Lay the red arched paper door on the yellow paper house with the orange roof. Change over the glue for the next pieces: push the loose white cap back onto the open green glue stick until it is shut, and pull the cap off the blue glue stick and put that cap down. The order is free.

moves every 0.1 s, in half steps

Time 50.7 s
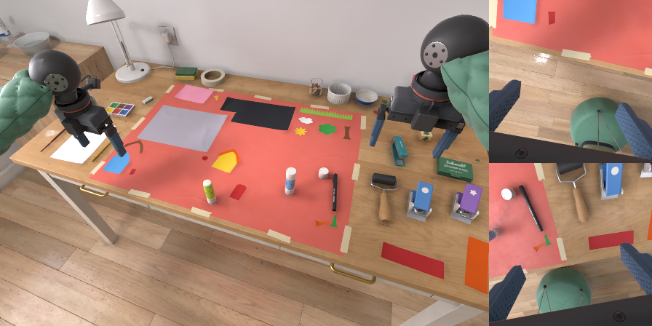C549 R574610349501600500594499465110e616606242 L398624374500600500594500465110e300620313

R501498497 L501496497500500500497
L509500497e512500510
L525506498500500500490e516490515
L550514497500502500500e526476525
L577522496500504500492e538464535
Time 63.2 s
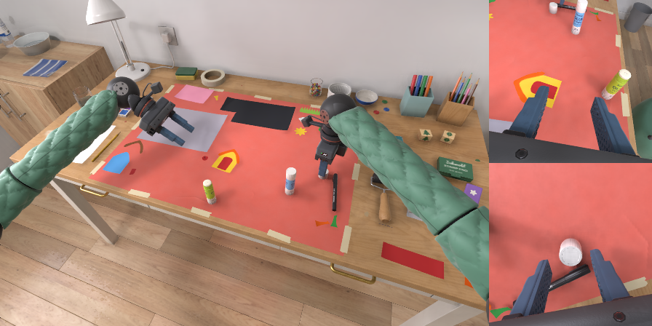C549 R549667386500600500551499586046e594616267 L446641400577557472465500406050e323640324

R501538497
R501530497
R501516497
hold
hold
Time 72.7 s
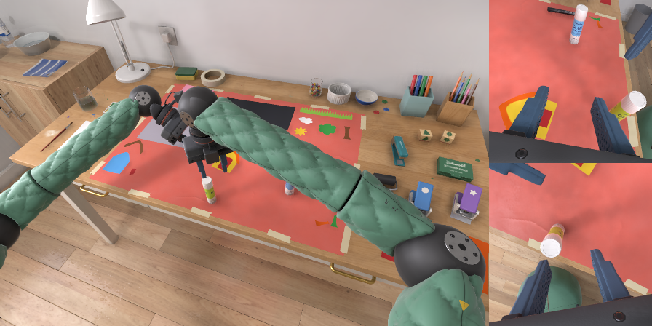C549 R471643367499600503595500531047e566610288 L464645393577557471465500406050e331644326

R603480503508478504500 L597522461e558520520
R606488507508474504500 L596524459e560522519
R606492507508476504500e566506453 L595524457
R606496505508478504500e562506452 L593520458
R606498505510476505500e559510451 L594520460
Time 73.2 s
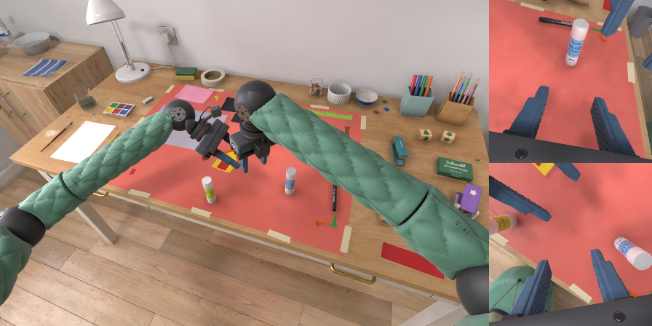C549 R498641369494599509586500551047e585610276 L489652384577557471465500406050e343648330

R608502504510474505500 L598522459
R608506504508478504500 L595524462
R599506503505484502500 L587520465
R573512502504490501500 L566514472
R542514500503496501500 L544508480
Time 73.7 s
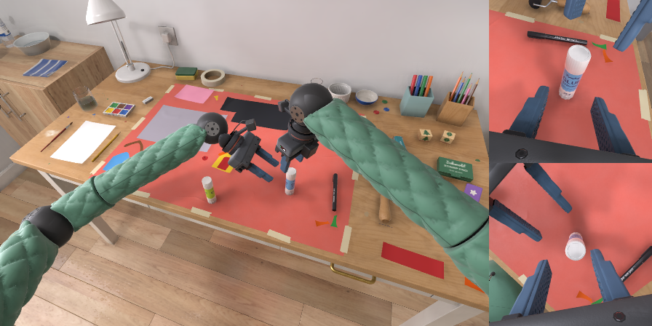C549 R520643371490599513578500563047e598613263 L509658376577557471465500406050e359653333

R516508498 L520500491
R504500499500500500500
hold
L499498498
hold
R501496497
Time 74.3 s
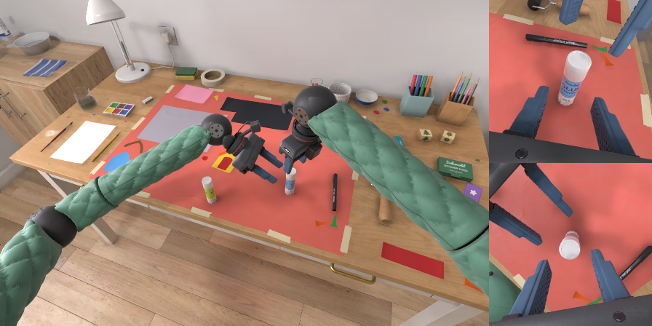C549 R522644371489599513577500564047e599614262 L512658375577557471465500406050e361654333

hold
L497498499
hold
R499498498
L499496498
hold
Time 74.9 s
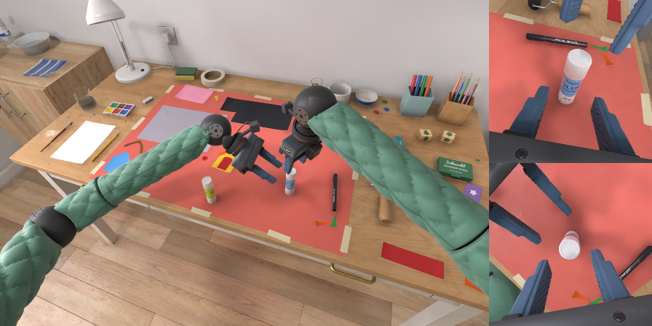C549 R522645371489599513577500564047e599614262 L512658376577557472465500406050e361654333

R499504498 L503500497
R496518501 L513506493
R494530502 L523514487
R493538505e490520508 L534522483e535510502
R495540504 L540528481
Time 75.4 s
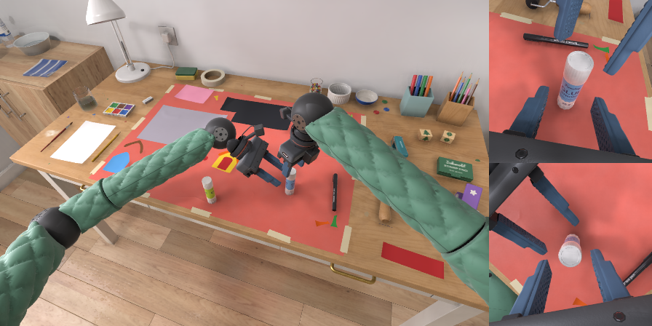C549 R521650372489599513577500564047e599617262 L516662374577557471465500406050e364655333

R497534503 L540526481
R496524501 L534524483
L529518485
R499500498 L520512491
hold
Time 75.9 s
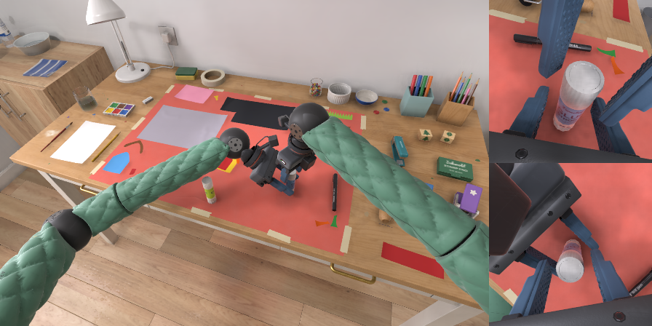C549 R521656372489599513577500564047e598619262 L524668371577557471465500406050e370658333

hold
R499498498500500500466 L499496498501500502462
L499496498
hold
hold
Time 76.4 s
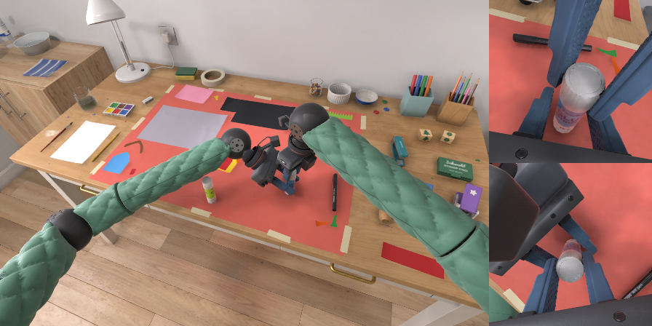C549 R521656372489599513577500564028e598619262 L525668371577558471465500406029e370658333

hold
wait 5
R497496499
hold
hold
hold
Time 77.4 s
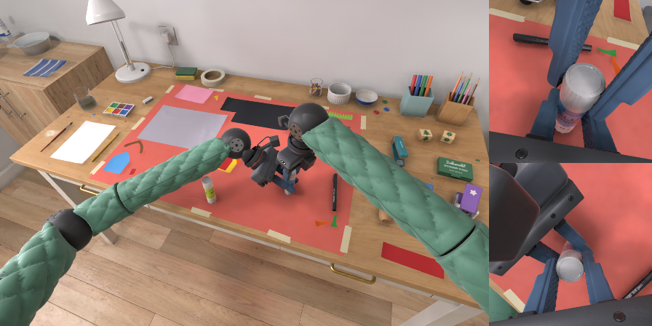C549 R521656372489599513577500564028e598619262 L524668371577558471465500406025e370658333

R499488498
R499478498
R497468499
R499460498
R499462498
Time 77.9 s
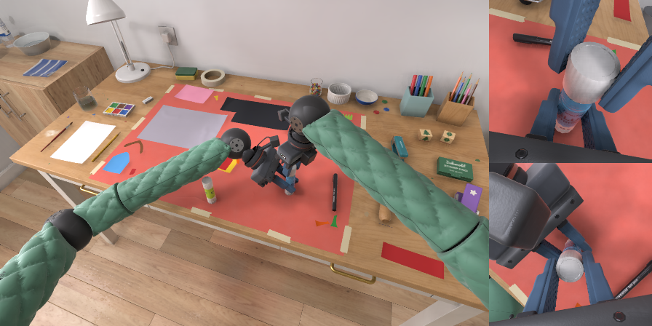C549 R521650372489598513577500564028e598617263 L524668371577558471465500406025e370658333

R501464497
R499478498
R499490498
R499496498
hold
R501496496 L499496498500500500531
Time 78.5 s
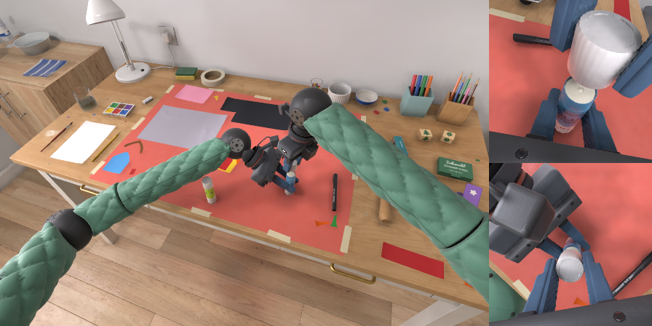C549 R521647372489599513577500564028e598615263 L524668371577558471465500406025e370658333

R503498484
R508500469
R515502446e528508466
R521508427 L499496498
R521524422 L488488502
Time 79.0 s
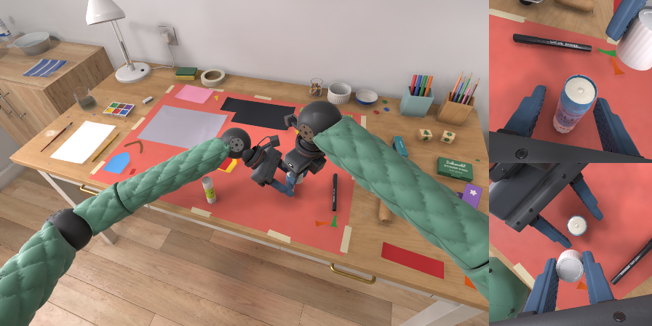C549 R524648361489598514577499564028e604616256 L524668371577558471465500406056e370657333

R517544430 L474478509
R512562449 L454460519
R506572470 L440448523
R502576487 L433438526e462474507
R502570495e496534495 L432430524e462470507
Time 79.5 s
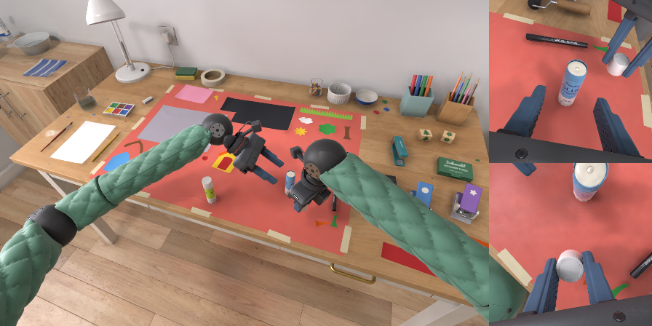C549 R527666352489599513577500564028e610625246 L511657376577558472465500406056e361653333

R500552500 L437420520e469468507
R499534498 L443418518e477468506
R499524496 L457434515e485474505
R499516498 L472452510
R499508498 L488476502
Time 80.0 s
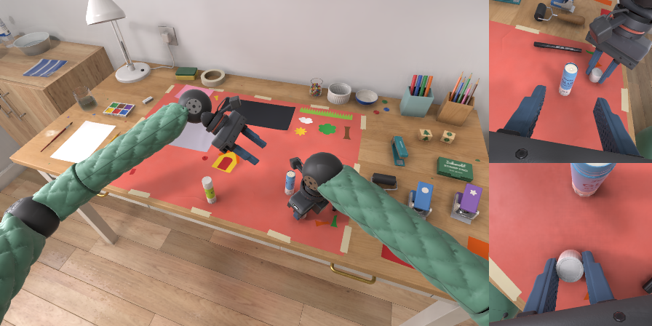C549 R527674351489599513577500564028e610628245 L500641380577558472465500406056e353645335

R499502498500500500518
hold
L499496498
hold
hold
R499498498
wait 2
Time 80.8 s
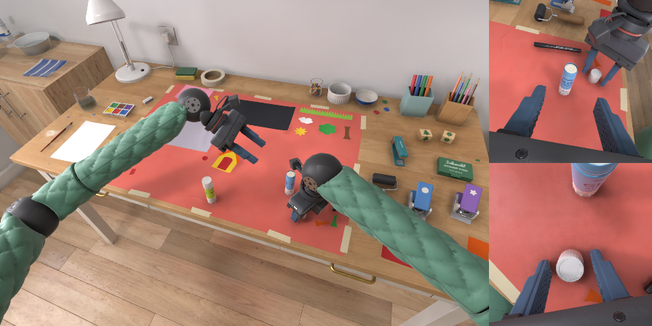C549 R527675351489599513577500564046e610629245 L500641380577558471465500406056e353644335

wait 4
L501496497
hold
hold
hold
R499484498
R501468497
R503444497
R506424494
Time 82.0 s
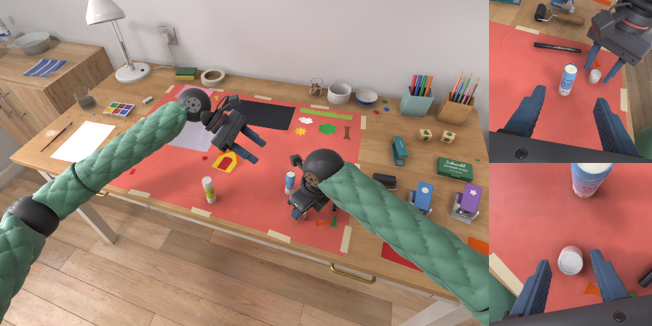C549 R527669351489599513577500564046e611627245 L500640380577558471465500406056e353644335

R512410485
R518412474
R524414466e519464483
R527424463e520466478
R522442471500500500500
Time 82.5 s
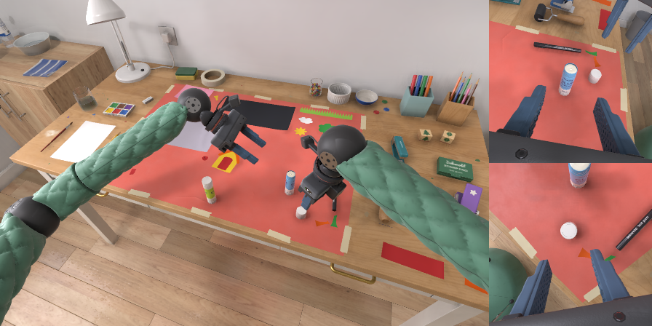C549 R531650346489598514577500564046e615617241 L500641380577558471465500406056e353645335

R514460480
R505482490
hold
hold
hold
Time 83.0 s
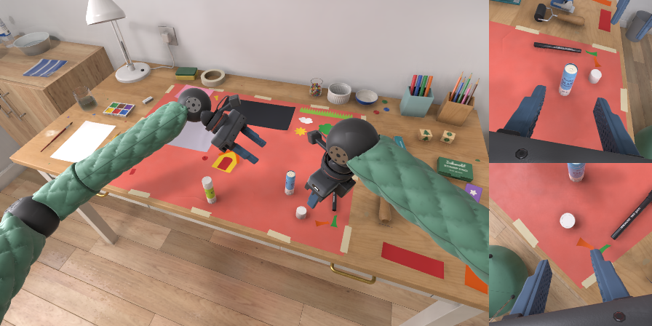C549 R534644343489598514577500564046e617615239 L500641380577558471465500406056e353644335

hold
R499496498
hold
hold
hold
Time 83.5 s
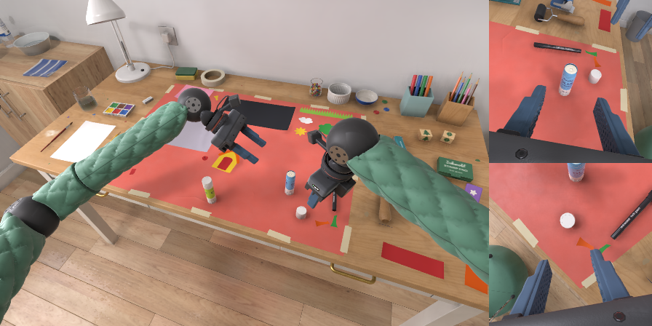C549 R534643343489598514577500564046e617615239 L500640380577558471465500406056e353644335

hold
hold
hold
hold
hold
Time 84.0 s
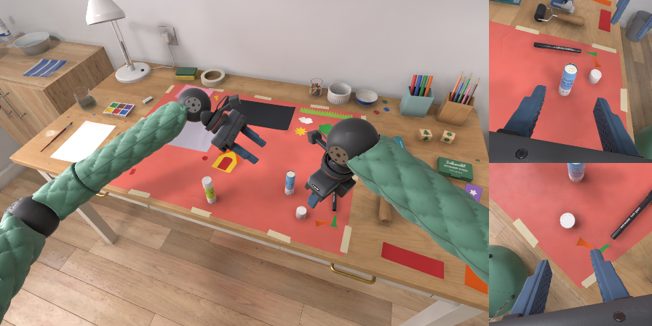C549 R534643343489598514577500564046e617615239 L500640380577558471465500406056e353644335

done
